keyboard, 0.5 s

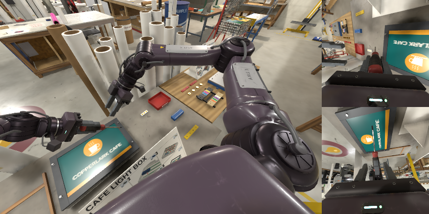R -222 374 293, -57 69 -44, 60 -1 -80, 47. L -296 431 235, 52 75 40, -59 66 -46, 29. Base. Head -32 50. Camera 1583, 0 77 64, 100 0 0

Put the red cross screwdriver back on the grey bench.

R> d1 f2 i1 l1 L> x29
